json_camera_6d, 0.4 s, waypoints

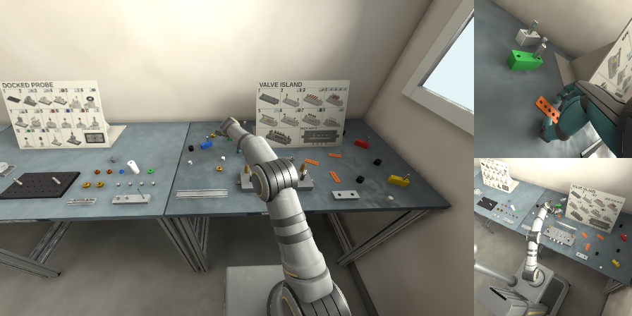R 31 -39 834, 0 72 69, 64 -53 55, 18, tips 14 18 90, 14 61 92, 5 37 63. Base. Camera 551, 0 -72 -70
{"arm": {"position": [0.031, -0.039, 0.834], "rotation": [-0.767, -0.445, 0.462, 0.642, -0.533, 0.552], "gripper": 0.018, "thumb": [0.014, 0.018, 0.090], "index": [0.014, 0.061, 0.092], "middle": [0.005, 0.037, 0.063]}, "base": [0.000, 0.000, 0.000]}

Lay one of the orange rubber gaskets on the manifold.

{"arm": {"position": [0.031, -0.037, 0.836], "rotation": [-0.767, -0.446, 0.461, 0.641, -0.533, 0.552], "gripper": 0.011, "thumb": [0.015, 0.023, 0.090], "index": [0.014, 0.056, 0.091], "middle": [0.005, 0.037, 0.063]}, "base": [0.000, 0.000, 0.000]}
